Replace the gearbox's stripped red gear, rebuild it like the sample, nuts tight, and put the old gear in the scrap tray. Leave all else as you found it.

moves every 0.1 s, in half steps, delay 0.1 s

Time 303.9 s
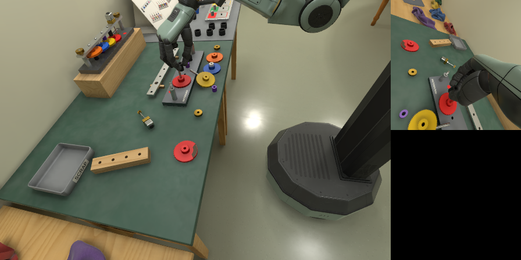C551 R472592398497600497415496447010t520541648i530570650m508570650r486550572e576568404

R482502531
R488506518
R495510508
hold
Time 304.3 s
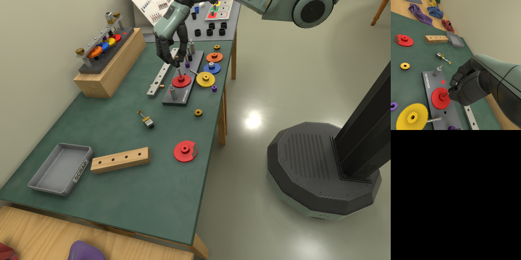C551 R469593404497600497415496447010t520541648i530570650m508570650r486550572e572565407

hold
R500500500
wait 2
R503500499
hold
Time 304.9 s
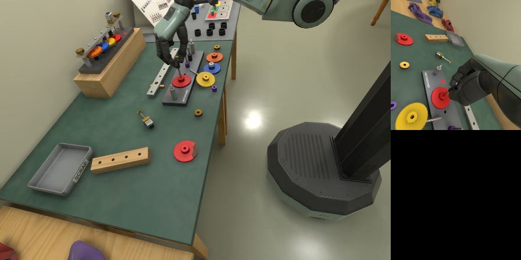C551 R468593404497600497415496448010t520541648i530570650m508570650r486550572e573565407

R503502499
R501504498
R500504500
R500504500
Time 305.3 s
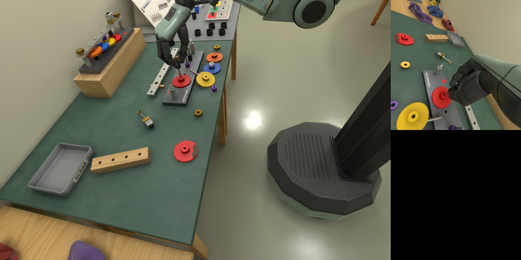C551 R469594404497600497415496448010t520541648i530570650m508570650r486550572e573566407

hold
R502502501
R502502501
R500502500
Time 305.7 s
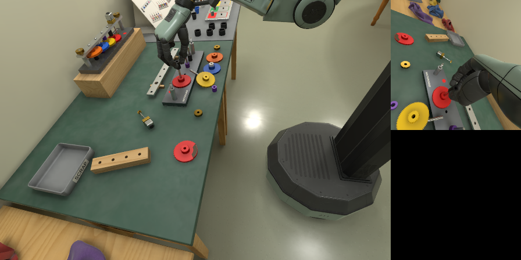C551 R469595404497600497415496448010t520541648i530570650m508570650r486550572e573566407

R498504499
R498504499t499505499r500500499
R501504498
R501506498
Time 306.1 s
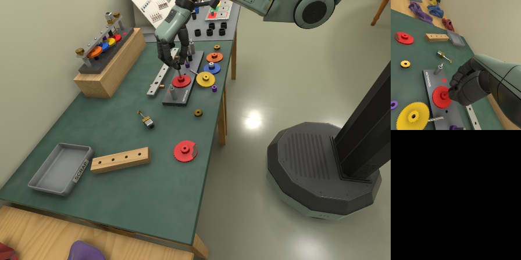C551 R469595404497600497415496448010t520541648i530570650m508570650r486550572e573566407

R500500500
hold
hold
hold
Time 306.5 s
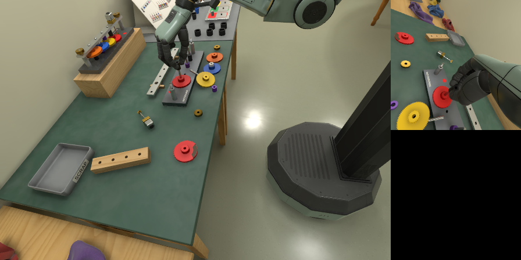C551 R469595404497600497415496448009t519542648i530570650m508570650r486550571e574566407

hold
hold
Rt502504499
R500498500
R502496501
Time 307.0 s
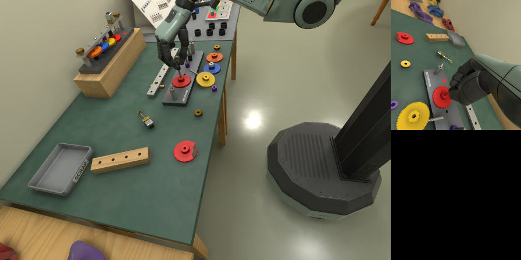C551 R469595404497600497415496448009t519542648i530570650m508570650r486550571e574566407

hold
R501498503t500502499
Rr500500501
R500500500m500499500
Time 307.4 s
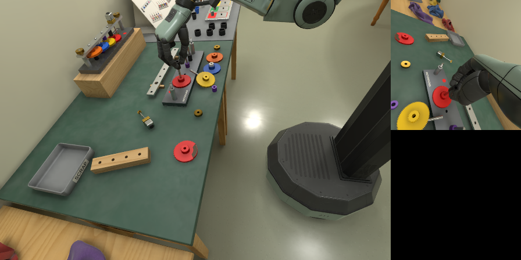C551 R469595405497600497415496448009t520542648i530570650m508570650r486550571e574566407

R500504500t501503499i500499500r500499502
R500504500
R500504500
R500504500
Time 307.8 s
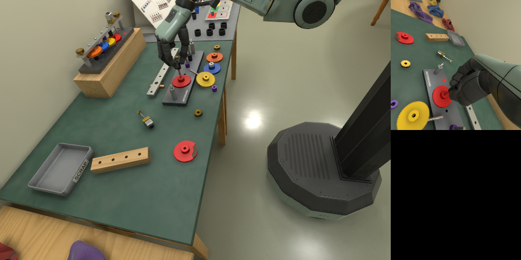C551 R469595405497600497415496448009t520542648i531571650m508570650r486550573e574566407

hold
R500504500
R500506500
R500506500
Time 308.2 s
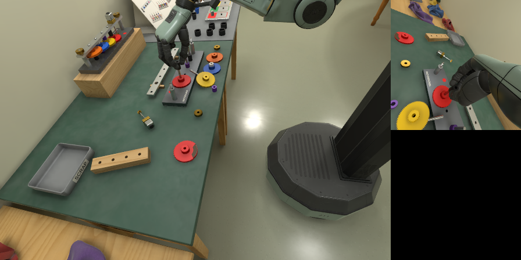C551 R469596405497600497415496448009t520542648i531571650m508570650r486549573e574566407

R500498500t500503499i500498499m500498499
Rr500500499
hold
hold
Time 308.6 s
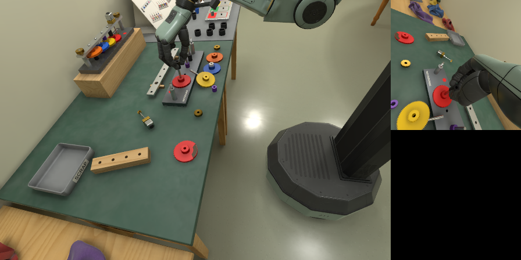C551 R469596405497600497415496448008t520543648i531570650m508569650r486549573e574566407

hold
hold
Rt500504499i499498500m500498499r500501499
R499498502r500501498
R497498501r500501498
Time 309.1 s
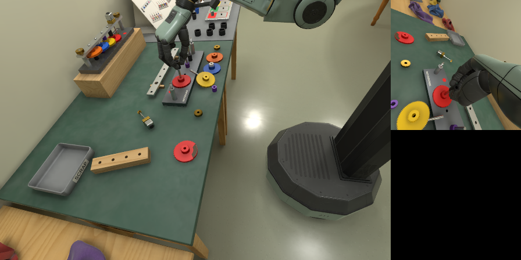C551 R469596405497600497415496448007t520543648i531570650m508569649r486550572e574566407

R498498499i500497499r500501498
hold
hold
Rt501504499
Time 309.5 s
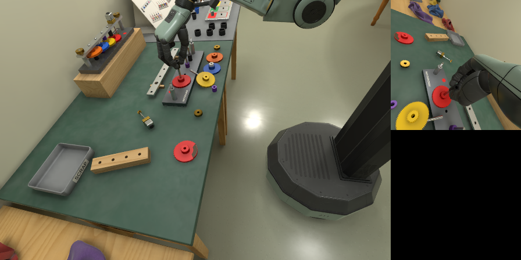C551 R469595405497600497415496448007t520543648i531569650m508569649r486551569e573566407

hold
hold
hold
R500502500
hold
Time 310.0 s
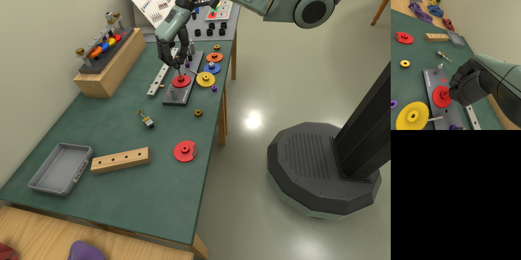C551 R469595405497600497415496448007t520543648i531569650m508569649r486551569e573566407

R500502500
hold
R498502499
hold
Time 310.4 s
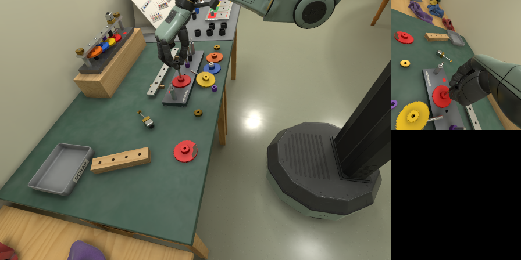C551 R469596405497600497415496448007t520543648i531569650m508569649r486551569e573566407

R499502497
R501502498
hold
R502502501
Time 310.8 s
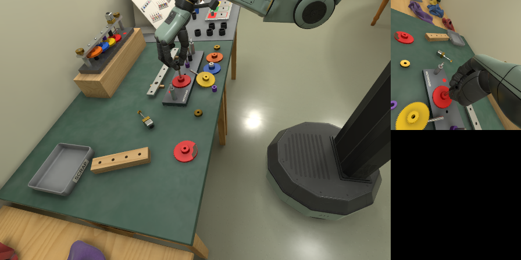C551 R469596404497600497415496447007t520543648i531569650m508569649r486551569e574566407

R502502501
hold
R501502503
hold
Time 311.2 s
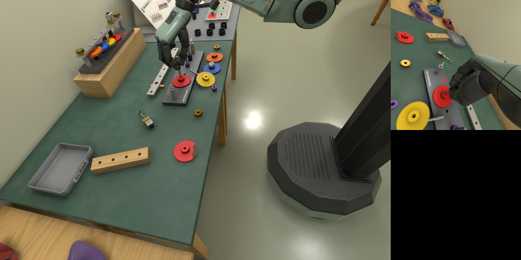C551 R469596404497600497415496448007t520543648i531569650m508569649r486551569e574566407

hold
Rt501505499m500498499r500500499
R497500501t501506499i499497499m500497499
R498500499
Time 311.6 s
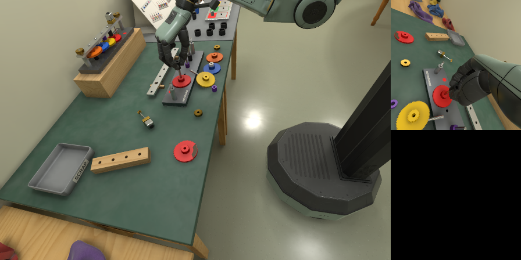C551 R469596405497600497415496448007t520543648i531569650m508569649r486551569e574566407

Rt501505499r500501499
R501502498t501503499m500498499
Rr500500501
Rt501504499r500499501
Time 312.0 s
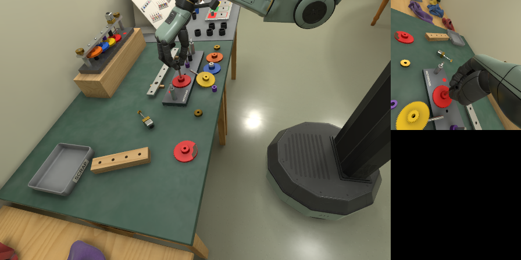C551 R469596405497600497415496448007t520543648i531569650m508569649r486552568e574566407

Rt501505498
Rt500504499
Rt500505499
Rt500504499
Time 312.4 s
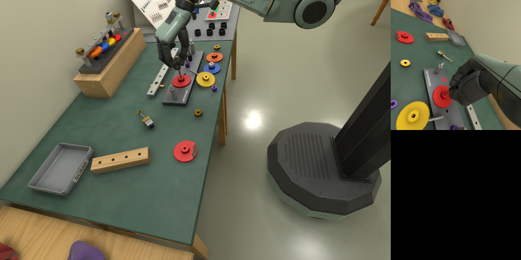C551 R469596405497600497415496448007t520543648i531569650m508568649r486551569e574566407

R500500500
R500498500t501505499
R500498500503500499500t501504499r500500499
R501500498506500499500
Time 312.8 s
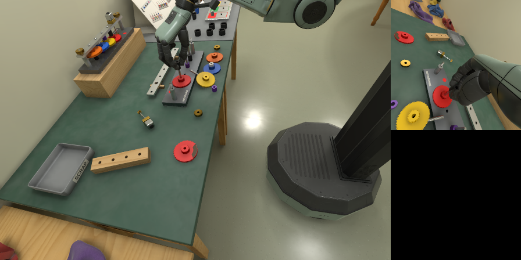C551 R469596405497600497415496448007t520543648i531569650m508569649r486551569e574566407

R502500497506500499500r500500501
Rr500500501
R500498500
hold
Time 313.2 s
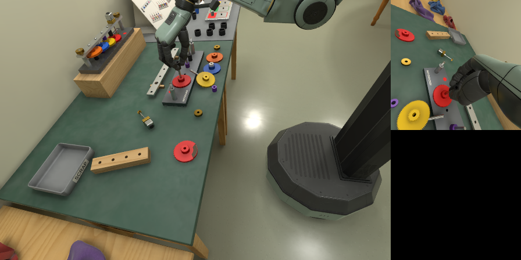C551 R469596404498600500415498447007t520543648i531569650m508569649r486551569e574566406

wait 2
R500500500
hold
R500502500
hold
R500502500
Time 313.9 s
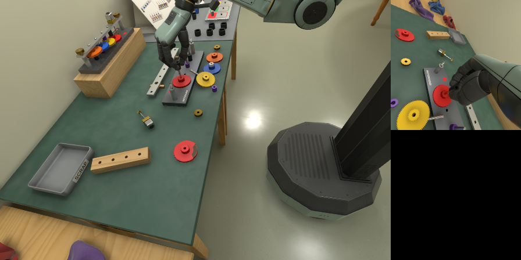C551 R469596404498600500415498447007t520543648i531569650m508569649r486551569e573566406

hold
hold
R500502500
hold
hold
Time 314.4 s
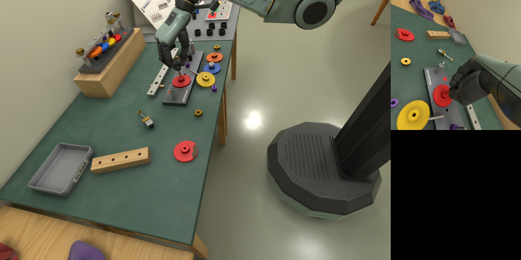C551 R469597404498600500415498447007t520543648i531569650m508569649r486551569e574566406

R498500499
hold
R499502497
R502502497
R503502499
hold
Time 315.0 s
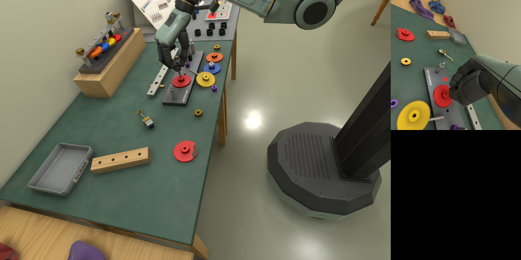C551 R469597404498600500415498447007t520543648i531569650m508569649r486551569e574566406

R503500502
R503502502
hold
R501502503
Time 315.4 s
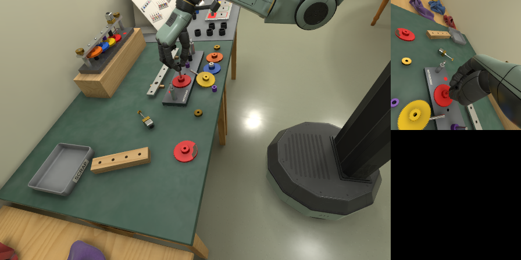C551 R469597404498600500415498447007t520543648i531569650m508569649r486551569e574567406

hold
R501500503
R498500503
hold
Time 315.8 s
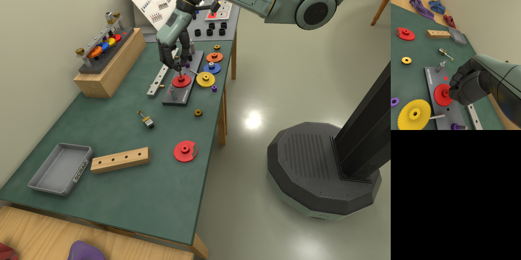C551 R469598405498600500415498447007t520543648i531569650m508569649r486551569e574567406

R497500501
R497502498
hold
R498502499
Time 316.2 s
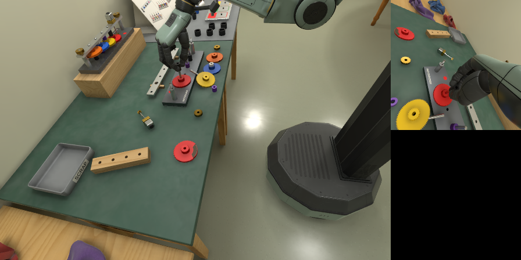C551 R469598405498600500415498447007t520543648i531569650m508569649r486551569e574566406

R498500499
R499500497
R501502496
R502502497
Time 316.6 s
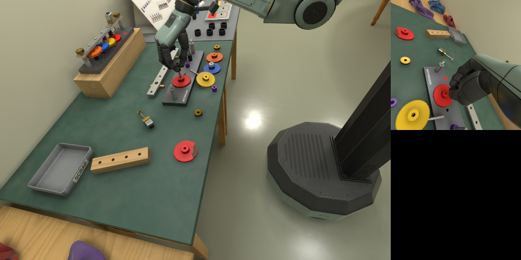C551 R468598404498600500415498447007t520543648i531569650m508569649r486551569e574566406

hold
R503502499
R503502499
R502502501
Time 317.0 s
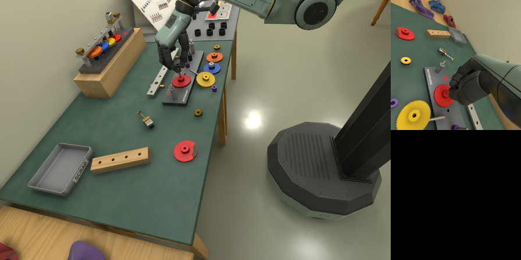C551 R469599404498600500415498447007t520543648i531569650m508569649r486551569e574566406

hold
R501500503
R501500503
hold
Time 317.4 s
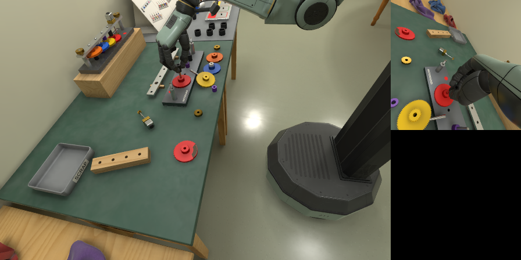C551 R469599404498600500415498447007t520543648i531569650m508569649r486551569e574567406

R500502500
hold
R500502500
hold
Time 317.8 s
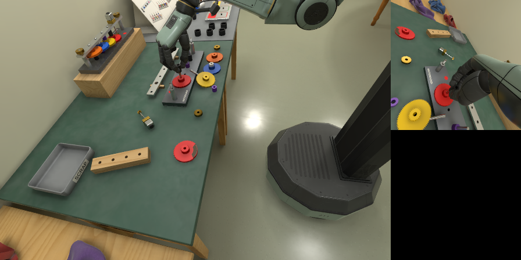C551 R469599404498600500415498447007t520543648i531569650m508569649r486551569e574567406

R500502500
hold
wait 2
R500502500
R500504500
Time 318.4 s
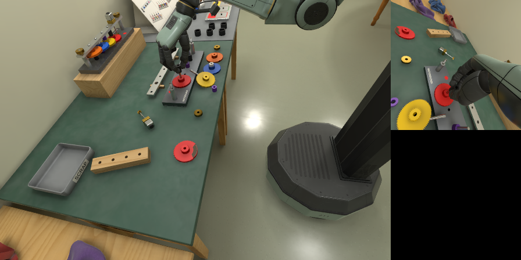C551 R469600404498600500415498447007t520543648i531569650m508569649r486551569e574567406

R500506500
R500508500
R500510500
R500510500
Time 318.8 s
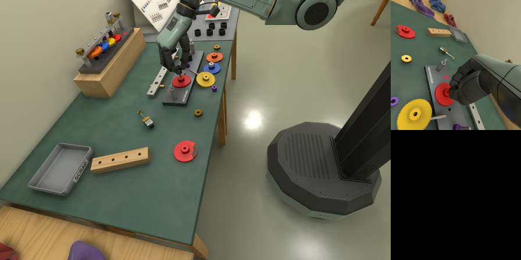C551 R469601404498600500415498447007t520543648i531569650m508569649r486551569e575567406

R500510500
R500512500
R502512501
R502510501
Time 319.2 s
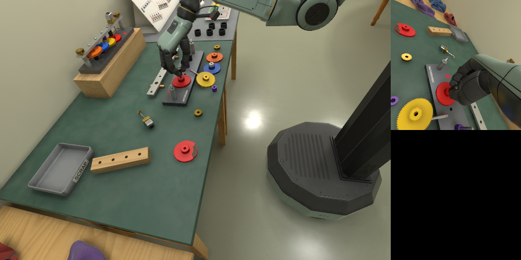C551 R469603404498600500415498447007t520543648i531569650m508569649r486551569e575567406

R499508502
R499508502
R500506500
R501506498
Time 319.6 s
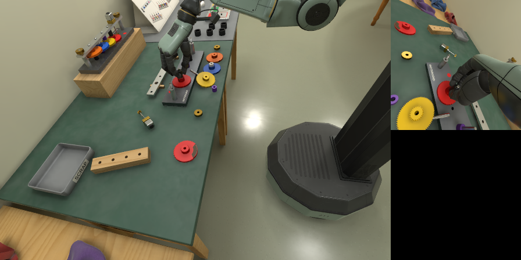C551 R469605405498600500415498447007t520543648i531569650m508569649r486551569e576567406

R499506497
R498504499
R500504500
hold
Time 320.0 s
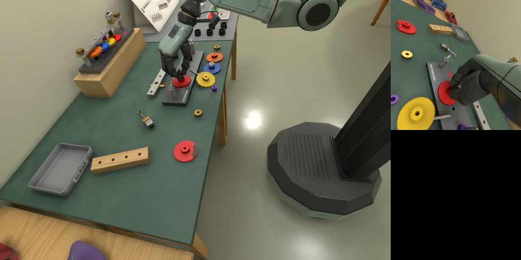C551 R469606404498600500415498447007t520543648i531569650m508569649r486551569e576567405

R500500500t500505499
Rr500500499
hold
hold
Rr500501499
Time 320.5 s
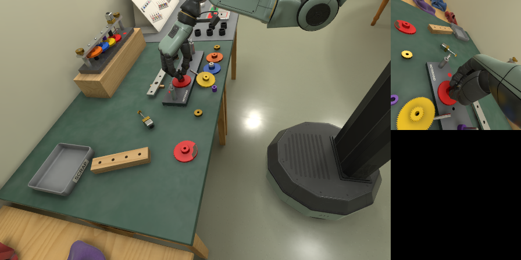C551 R469606404498600500415498447007t520543648i531569650m508569649r486551568e576567405

hold
Rt500504499
Rt500502500i500499500m500499500r500499500
Rt500499500i500501500m500501500
hold
Rt500499500i500501500m500501500
Rt500499500i500501500m500501500
Rt500497500i500503500m500503500
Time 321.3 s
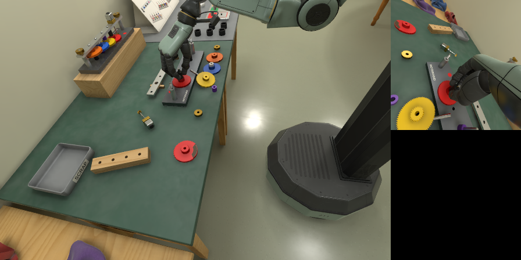C551 R469607404498600500415498447010t520542648i531571650m508570649r486551568e576567405

Rt500493500i500507500m500508500r500499503
Rt500493500i500507500m500508500r500499506
Rr500497508
Rr500499507
